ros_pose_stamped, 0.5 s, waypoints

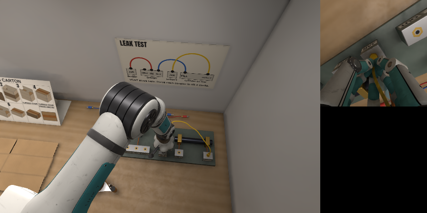R 553 -92 103, 1 1 -100, 95 32 1, 0, tips 0 -10 147, 10 -3 148, 5 6 149, -3 5 150, -7 -2 147. Base. Camera 235 -199 1069, 49 19 -85, 37 -93 0
pose: {position: {x: 0.5531, y: -0.0921, z: 0.1029}, orientation: {x: 0.582, y: 0.813, z: 0.006, w: 0.002}}
gripper: {position: 0.0003}
thumb: {thumb_x: 0.0000, thumb_y: -0.0104, thumb_z: 0.1473}
index: {index_x: 0.0104, index_y: -0.0031, index_z: 0.1476}
middle: {middle_x: 0.0050, middle_y: 0.0060, middle_z: 0.1489}
ring: {ring_x: -0.0035, ring_y: 0.0051, ring_z: 0.1496}
little: {little_x: -0.0073, little_y: -0.0023, little_z: 0.1468}
base: {forward: 0.0000, left: 0.0000, turn_left: 0.000}

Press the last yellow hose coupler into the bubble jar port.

pose: {position: {x: 0.5495, y: -0.0924, z: 0.0935}, orientation: {x: 0.582, y: 0.813, z: 0.001, w: 0.000}}
gripper: {position: 0.0318}
thumb: {thumb_x: 0.0000, thumb_y: -0.0238, thumb_z: 0.1465}
index: {index_x: 0.0225, index_y: -0.0073, index_z: 0.1466}
middle: {middle_x: 0.0143, middle_y: 0.0196, middle_z: 0.1457}
ring: {ring_x: -0.0154, ring_y: 0.0214, ring_z: 0.1468}
little: {little_x: -0.0234, little_y: -0.0076, little_z: 0.1466}
